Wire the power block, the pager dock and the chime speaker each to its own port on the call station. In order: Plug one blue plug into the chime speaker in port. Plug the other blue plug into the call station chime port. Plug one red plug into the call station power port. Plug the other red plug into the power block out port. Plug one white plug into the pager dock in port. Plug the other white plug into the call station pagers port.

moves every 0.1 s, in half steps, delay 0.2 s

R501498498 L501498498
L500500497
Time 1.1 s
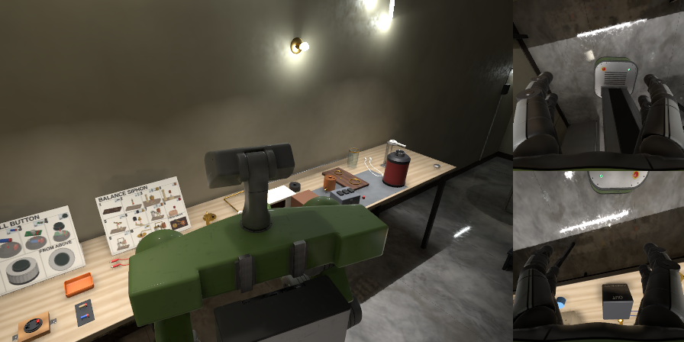C527 R500730494500600500406500466126t518426647i518574647m482574647r482426647e532695430 L428730444500600500594500534126t518574647i518426647m482426647r482574647e449695376

L497500498
L492502497499502504500
L488504496500504507500
L484506495500504510500
L478508496499506512500e500502497
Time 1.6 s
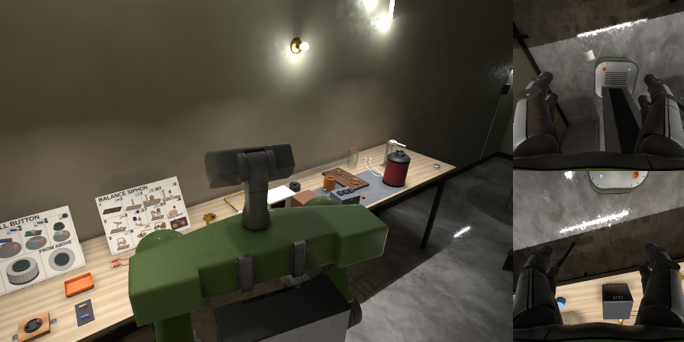C527 R500730494500600500406500466126t518426647i518574647m482574647r482426647e532695430 L426731444498600500594502533126t518574647i518426647m482426647r482574647e449696375

L474510498499508514500e501500496
L468510499500508517500e501502496
L463510499498510519500e501504496
L459508501499512522500e501502496
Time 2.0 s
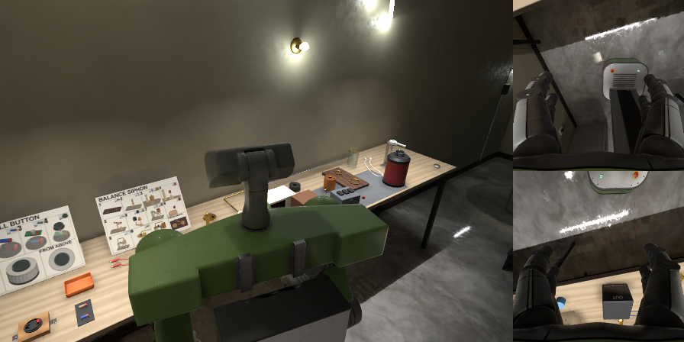C527 R500730494500600500406500466126t518426647i518574647m482574647r482426647e532695430 L422732444491600499595509529126t518574647i518426647m482426647r482574647e449696375

L456508505501512526500e500504493
L454508508502514527500e502506491
L452506514504516528500e502506491
L450502520505518529500e502506491
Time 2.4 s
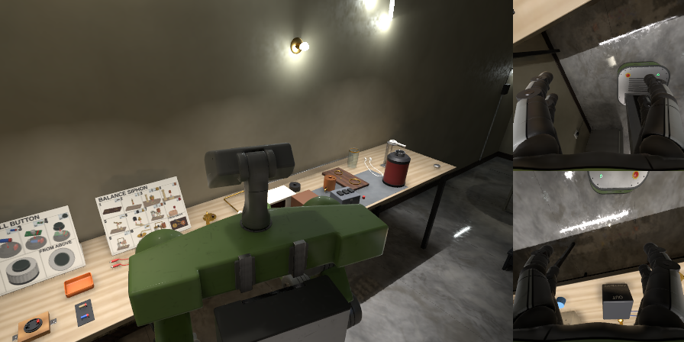C527 R500730494500600500406500466126t518426647i518574647m482574647r482426647e532695430 L413734445476597500595524521126t518574647i518426647m482426647r482574647e449696374

L451500525507520530500e502504491
L451498531510522533500e503506490
L455496539512524534500e502506487
L459492547515526534500e502508487
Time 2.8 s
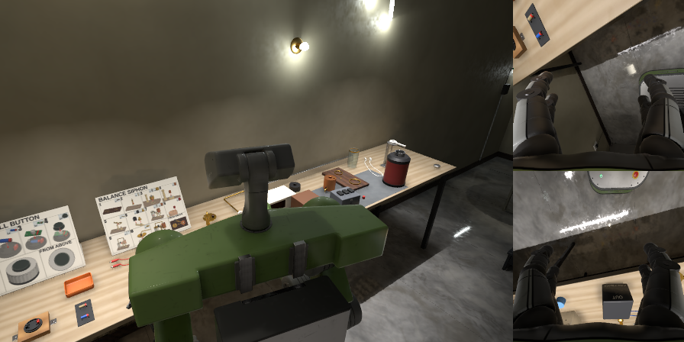C527 R500730494500600500406500466126t518426647i518574647m482574647r482426647e532695430 L402735449457590507590542510126t518574647i518426647m482426647r482574647e450697373

L467488553517528533500e502508487
Re500498500 L474486558520530533500e504510485
Re500496500 L485482564523532532500e504510485
Re500496500 L494478568525534529500e504508485
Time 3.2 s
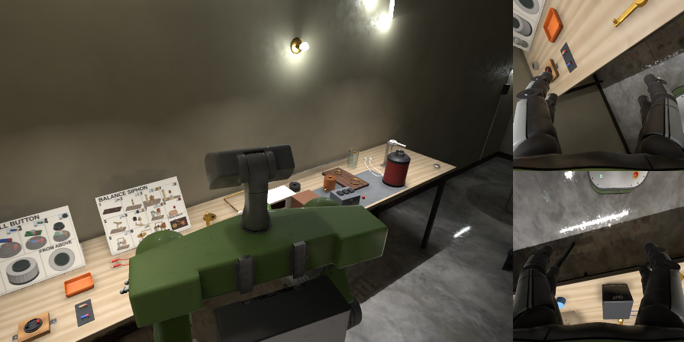C527 R500730494500600500406500466126t518426647i518574647m482574647r482426647e532695430 L392734460440576524579562500126t518574647i518426647m482426647r482574647e450699371

L507474570528536529500
L518472572529538527500e503506482
L533470570532540524500e503502482
L543466565535542524500e503504482
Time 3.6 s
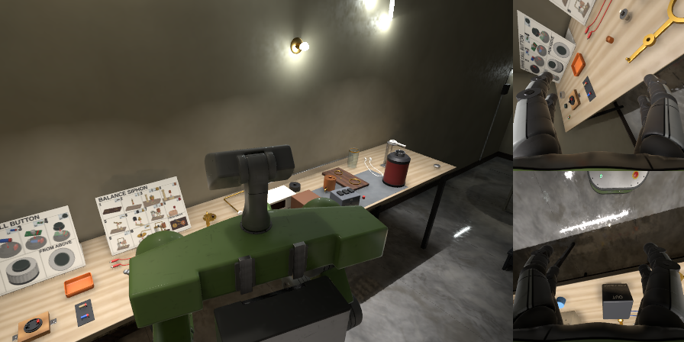C527 R500730494500600500406500466126t518426647i518574647m482574647r482426647e533695430 L391728477435553554561579495126t518574647i518426647m482426647r482574647e450701369

Re500498500 L553456563534544528500e504510485
L559434562531546541500
L563400563526550565500
L575372567520550596500
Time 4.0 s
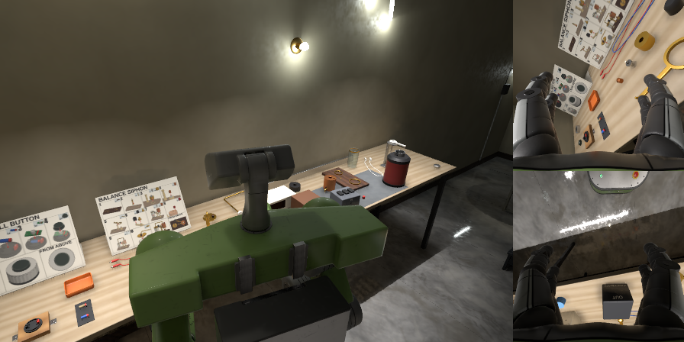C527 R500730494500600500406500466126t518426647i518574647m482574647r482426647e533695430 L399721490445530578546589498126t518574647i518426647m482426647r482574647e451702367

L592364564513548622500
L609384558506544635500
L620418551501542638500
L620462543493540638500
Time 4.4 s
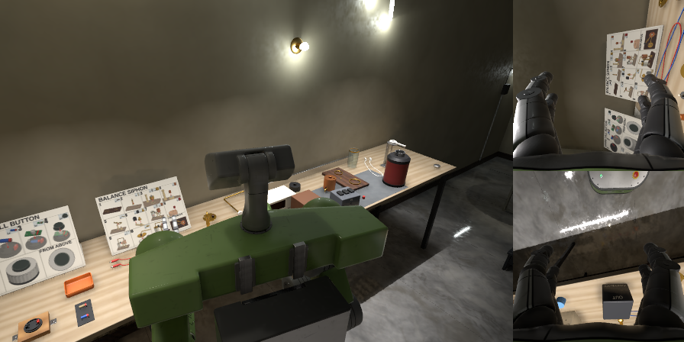C527 R500730494500600500406500466126t518426647i518574647m482574647r482426647e533695430 L415696505470490595483598505126t518574647i518426647m482426647r482574647e450704370

L613500536487538633500
L598532526482538620500
L581546516478538599500
L564552505474538581500
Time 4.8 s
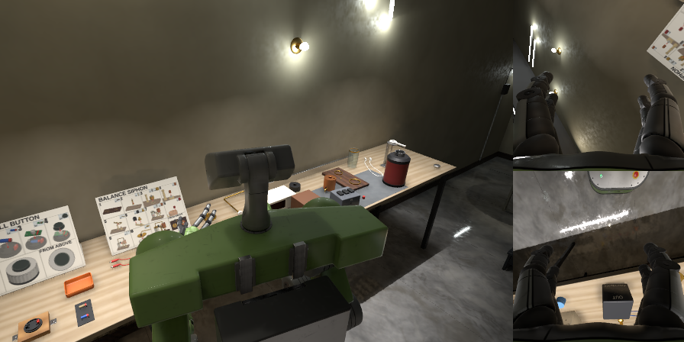C527 R500730494500600500406500466126t518426647i518574647m482574647r482426647e533694430 L440686515513486598411542518126t518574647i518426647m482426647r482574647e448700378

L548552496472536567500
L533554490471534558500
L519552484471530555500
L503550480470526553500
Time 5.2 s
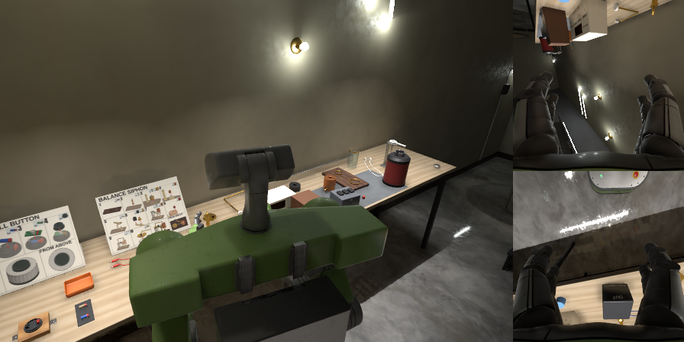C527 R500730494500600500406500466126t518426647i518574647m482574647r482426647e533694430 L456699516540523589411485544126t518574647i518426647m482426647r482574647e446696387

L488544476471522551500
L478540473473518549500
L468534473472514547500
L461528473473512545500
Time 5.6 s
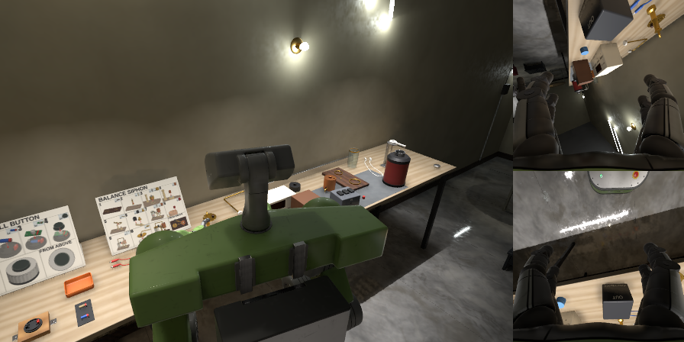C527 R500730494500600500406500466126t518426647i518574647m482574647r482426647e533694430 L456710513541552575428467562126t518574647i518426647m482426647r482574647e445695392

L453520472476510542500
L451514473475508539500
L449508474477504538500
L449502474479504534500
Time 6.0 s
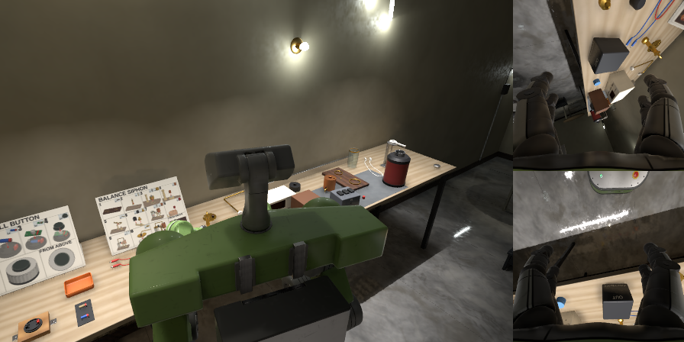C527 R500730494500600500406500466126t518426647i518574647m482574647r482426647e533694430 L447717507526575560447459574126t518574647i518426647m482426647r482574647e444693397

L452498474481502531500
L455494476484502528500
L460492480486500525500
L464490481487500520500
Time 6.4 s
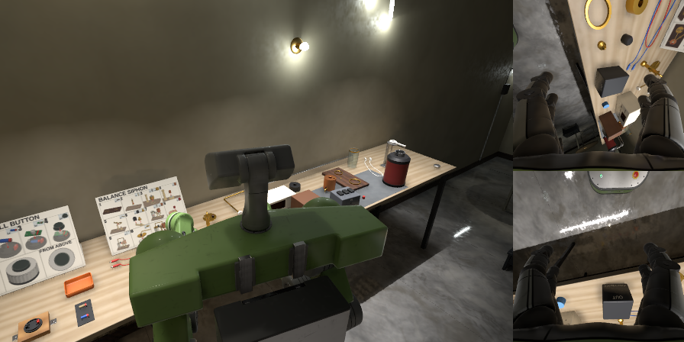C527 R500730494500600500406500466126t518426647i518574647m482574647r482426647e533694430 L436718501507588547460459582126t518574647i518426647m482426647r482574647e444692401

L470490483488500519500
L477492488491500516500
L483492490494500511500
L489494492497500508500
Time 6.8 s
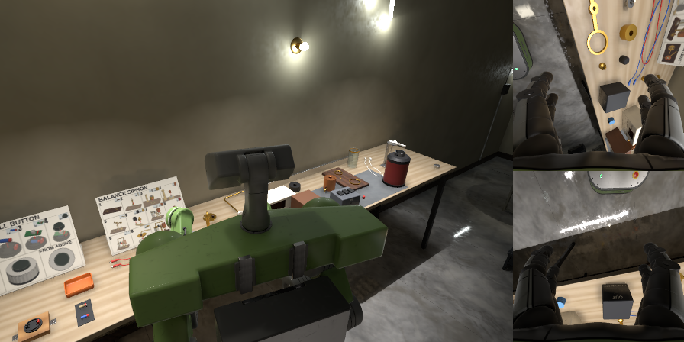C527 R500730494500600500406500466126t518426647i518574647m482574647r482426647e533694430 L427717497493592539467461586126t518574647i518426647m482426647r482574647e444691404

L494496495
L500498497499500502500
hold
hold
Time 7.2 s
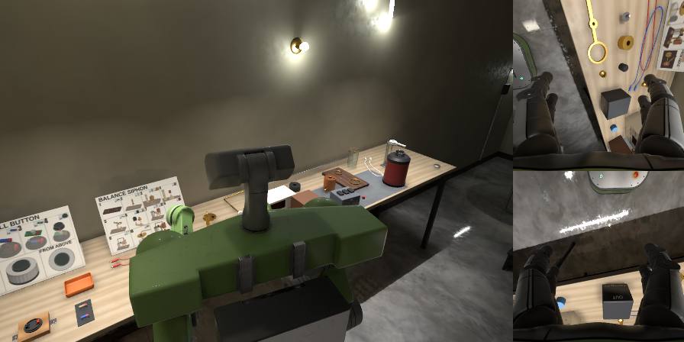C527 R500730494500600500406500466126t518426647i518574647m482574647r482426647e533694430 L424716496487592536469462587126t518574647i518426647m482426647r482574647e444690404

hold
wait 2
L501498496
hold
hold
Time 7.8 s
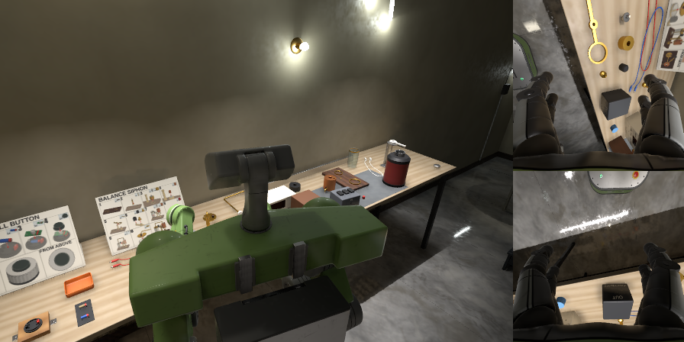C527 R500730494500600500406500466126t518426647i518574647m482574647r482426647e533694430 L425716496487593536469462587126t518574647i518426647m482426647r482574647e444690404

R512496511504500501500 Lt500499500i500501500m500501500r500499500
R525490527506500502500 Lt500493500i500507500m500507500r500493500
R546482552510500503500 Lt500488500i500512500m500512500r500488500
R562476574515500506500 Lt500489500i500511500m500511500r500489500
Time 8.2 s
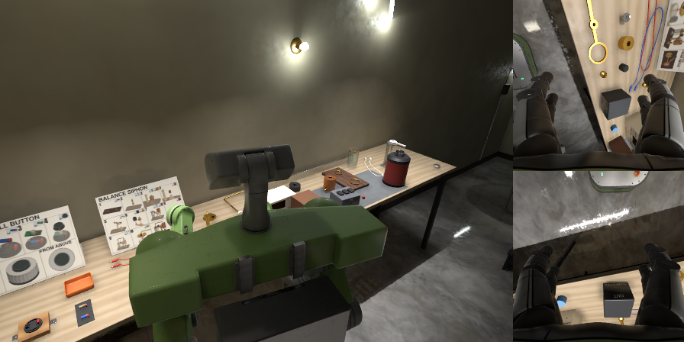C527 R502729496500600501406500466126t518426647i518574647m482574647r482426647e533695430 L425716495487593536469462587126t518573647i518427647m482427647r482573647e444690404

R570470586520500507500 Lt500492500i500511500m500511500r500489500
R575466590521500506500 Lt500494500i500511500m500511500r500489500
R576466588521500506500 Lt500495500i500511500m500511500r500489500
R572468584518500506500 Lt500495500i500511500m500511500r500489500
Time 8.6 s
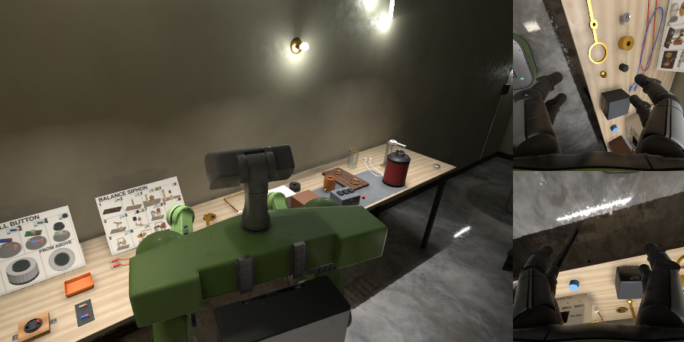C527 R516724515495599513406499466126t518426647i518574647m482574647r482426647e535696439 L425716496487593536469462587098t518558647i518444647m482444647r482556647e444690404

R556476565515502504500 L500498497t500493500i500511500m500511500r500489500
R536484542512502501500 Lt500492500i500511500m500511500r500489500
R517490518 Lt500491500i500511500m500511500r500489500
R505494504 Lt500491500i500512500m500512500r500488500
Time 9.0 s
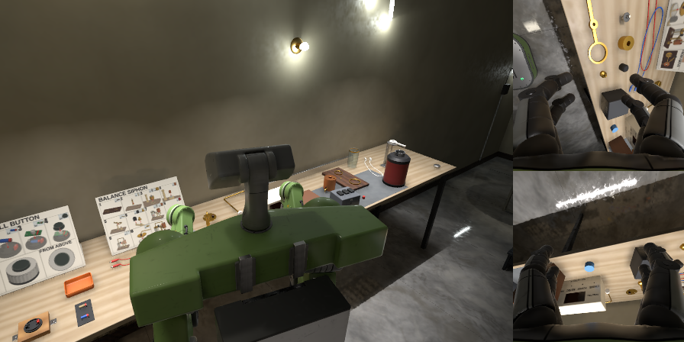C527 R528719529491597522406499467126t518426647i518574647m482574647r482426647e538696447 L425716496487593536469462587079t518551647i518456647m482456647r482544647e444690404

Lt500491500i500511500m500511500r500489500
Lt500491500i500505500m500505500r500495500
Lt500489500i500504500m500504500r500496500
Lt500498499i500505499m500505499r500495499
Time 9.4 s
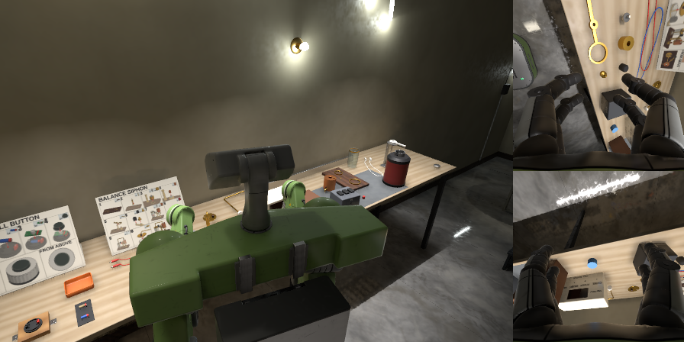C527 R529718530492597524406500467126t518426647i518574647m482574647r482426647e538696448 L425715495487593536469462587053t518538647i518470647m482470647r482530647e444690404

Lt500491498i500517496m500517496r500483496
R498498496 Lt500495500i500501500m500501500r500499500
Lt500492499i500506498m500506498r500494498
Lt500499501i500492502m500492502r500508502
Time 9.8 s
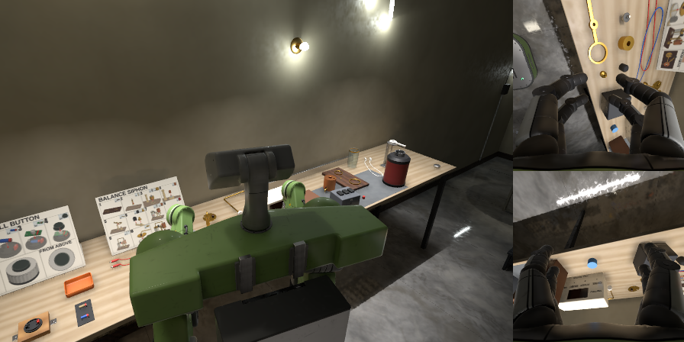C527 R529718530492597524406500467126t518426647i518574647m482574647r482426647e538696448 L425716496487593536469462587033t518529646i518480645m482480645r482520645e444690404

Li500494501m500494501r500506501
hold
Lt500501500 B502499501
B507495503
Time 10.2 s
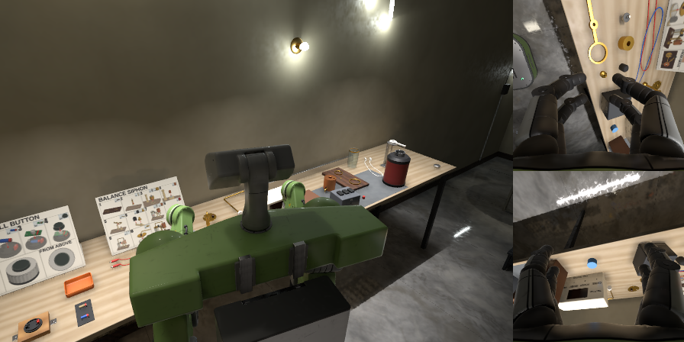C527 R529718530492597524406500467126t518426647i518574647m482574647r482426647e538696448 L425715495487593536469462587038t518527647i518474646m482474646r482526646e444690404

B516489506
B525482510
B533477513
B539472516
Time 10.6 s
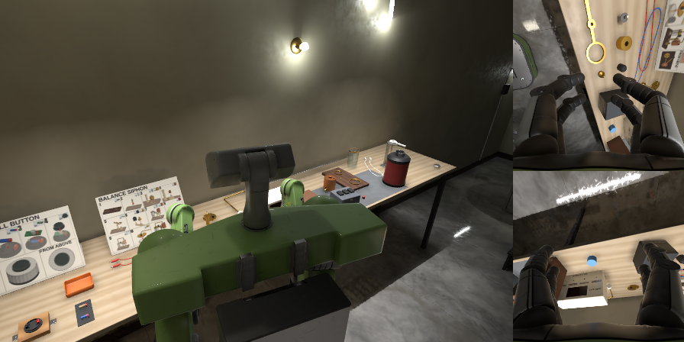C527 R528717534491597525406500466126t518426647i518574647m482574647r482426647e538696452 L424715498487592536468462587040t518528647i518472646m482472646r482528646e444690408

R504504505 B545468518
B550465521
B554463522
B556461523
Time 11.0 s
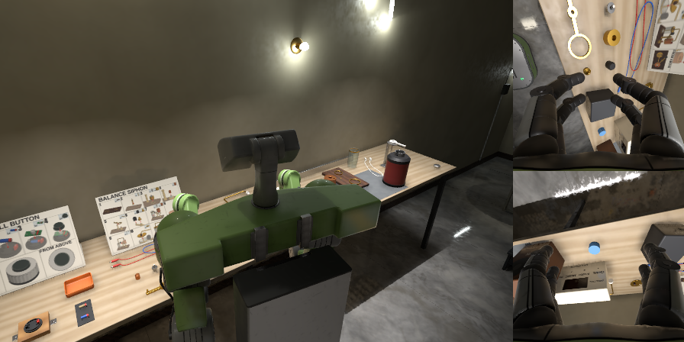C527 R526718557490597524408500461126t518426647i518574647m482574647r482426647e540696473 L424715516485593535464462585040t518528647i518472646m482472646r482528646e448690424

B557461523
B557461523
B556462522
B552464521
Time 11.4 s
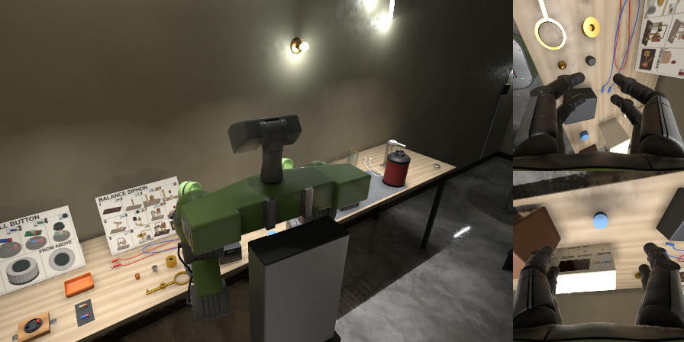C527 R521718587489597523411500455126t518426647i518574647m482574647r482426647e541696503 L422716539483593534458462582040t518528647i518472646m482472646r482528646e452690448

B548466520
B543470518
B536475515
B528480511
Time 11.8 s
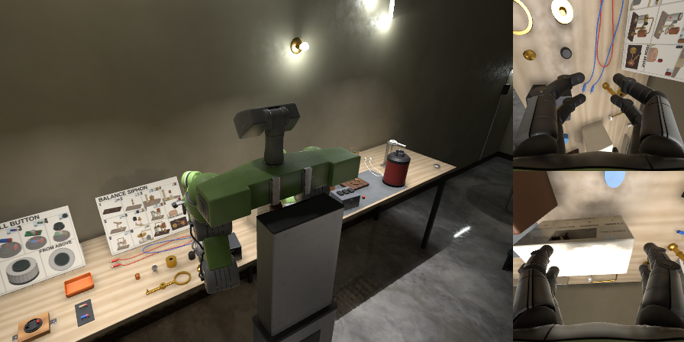C527 R515718614487597522414500449126t518426647i518574647m482574647r482426647e540696532 L419716560481593532453462580040t518528647i518472646m482472646r482528646e455690471

B521485508
B513491505
hold
hold
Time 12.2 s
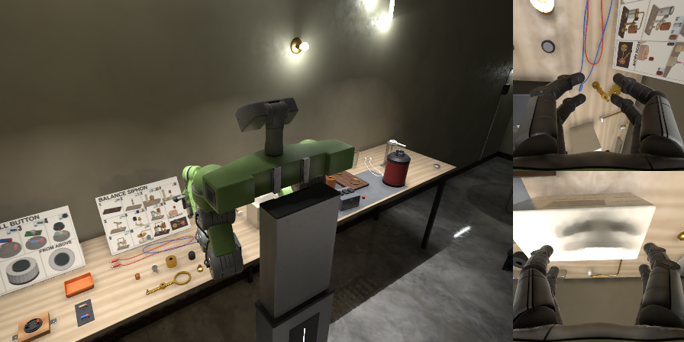C527 R511718628486597522415500447126t518426647i518574647m482574647r482426647e539696548 L417716571480593532450462578040t518528647i518472646m482472646r482528646e456690484

hold
hold
hold
hold
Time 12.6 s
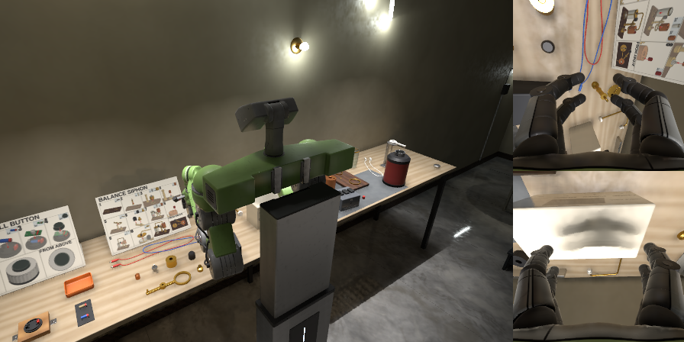C527 R511718627486597522415500447126t518426647i518574647m482574647r482426647e538696550 L417715570480592532450462578040t518528647i518472646m482472646r482528646e456690486

hold
hold
hold
hold
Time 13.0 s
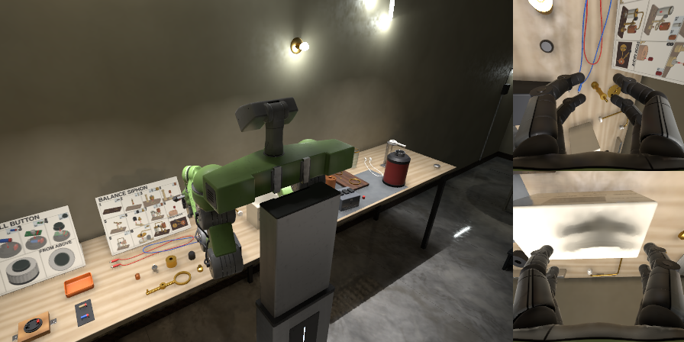C527 R511718628486597522415500447126t518426647i518574647m482574647r482426647e538696550 L417716571480593532450462578040t518528647i518472646m482472646r482528646e456690486

hold
hold
hold
hold
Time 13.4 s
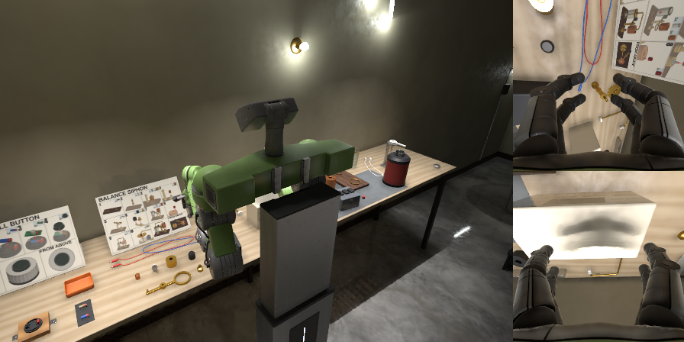C527 R511718628486597522415500447126t518426647i518574647m482574647r482426647e538696550 L417715571480593532450462578040t518528647i518472646m482472646r482528646e456690486

hold
hold
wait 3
Rt500501500i500499500m500499500r500501500 L509512502496502499500
Rt500507500i500494500m500494500r500506500 L519526504491506498500
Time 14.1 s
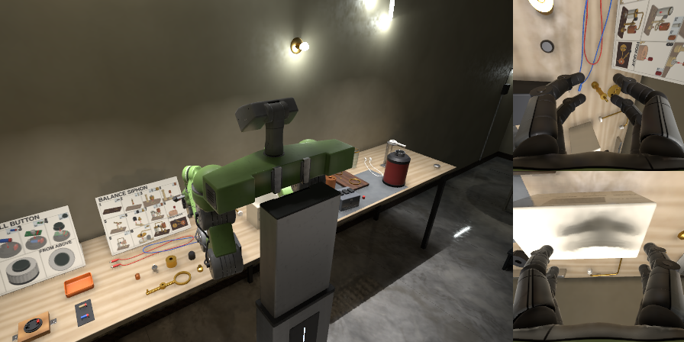C527 R511718628486597522415500447126t518426647i518574647m482574647r482426647e538696550 L417715571480593532450462578040t518528647i518472646m482472646r482528646e456690486

Rt500512500i500488500m500488500r500512500 L533548510484510495500
Rt500511500i500489500m500489500r500511500 L546566515478512493500
Rt500508499i500490499m500490499r500510499 L557578518475514493500
Rt500506500i500489500m500489500r500511500 L562580517472516494500
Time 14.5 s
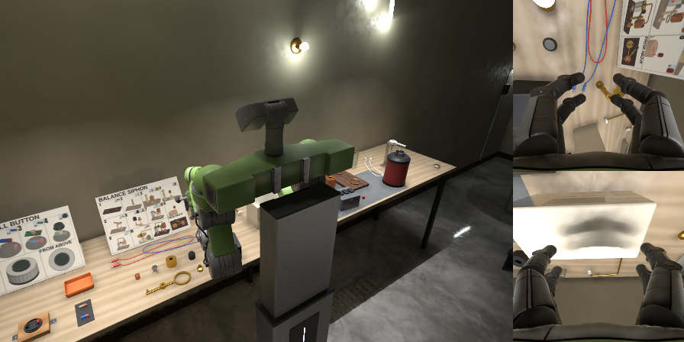C527 R511718628486597522415500447117t518434647i518567647m482567647r482433647e538696550 L421721572482595526453468582040t518528647i518472646m482472646r482528646e456690488

Rt500505500i500489500m500489500r500511500 L561582516472518494500
Rt500506500i500488500m500488500r500512500 L555582517475518496500
Rt500507500i500489496m500489496r500511496 L542580514481514498500
Rt500508500i500488491m500488491r500512491 L530574507487508498500
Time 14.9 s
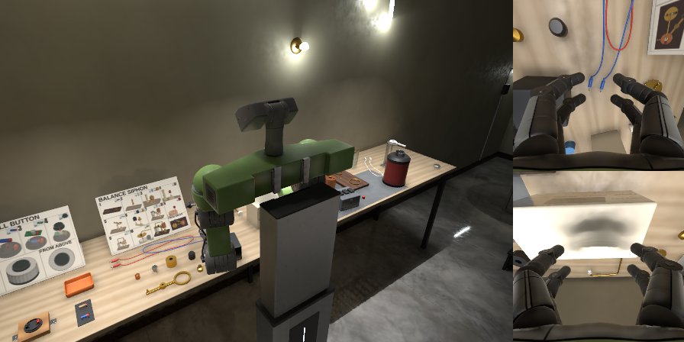C527 R511718628486597522415500447093t518443647i518553647m482553647r482447647e538696550 L433739576489599508462489592040t518528647i518472646m482472646r482528646e457691497

Rt500508500i500487485m500487485r500513485 L516554502494504498500
Rt500509496i500489488m500489488r500511488 L506532499
Rt500509492i500490493m500490493r500510493 L500514497
Rt500509489i500491498m500491498r500509498 L498504496502500501500
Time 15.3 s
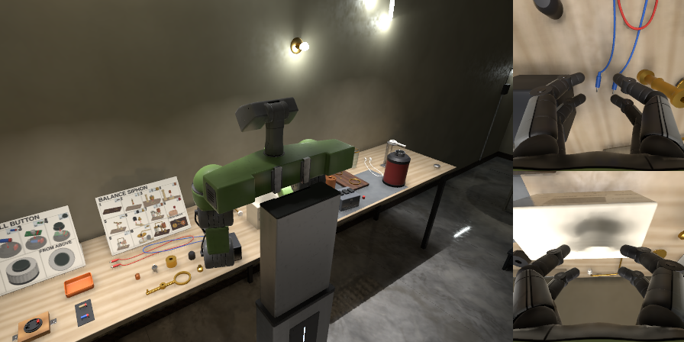C527 R511718628486597522415500447067t518453647i518536638m482536638r482464638e538696550 L440754578490599497469500595040t518528647i518472646m482472646r482528646e458694504

Rt500511488i500496499m500496499r500504499
Rt500510492i500496500m500496500r500504500
Rt500508496i500498500m500498500r500502500
Rt500496502i500498500m500498500r500502500
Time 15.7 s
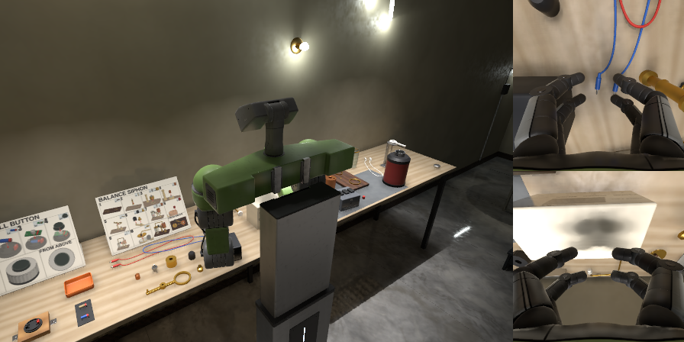C527 R511718628486597522415500447042t518467635i518525631m482525631r482475631e538696550 L440756578490599497469499595040t518528647i518472646m482472646r482528646e458695503

Rt500502498i500493497m500493497r500507497 L500500497t500497500i500503500m500503500r500497500
Rt500502499i500499500m500499500r500501500 L497510498500506500500t500495500i500505500m500505500r500495500
Rt500507497i500495498m500495498r500505498 L492522497500512500500t500495500
Rt500504500i500503501m500503501r500497501 L489532494500516500500t500495500i500505500m500505500r500495500
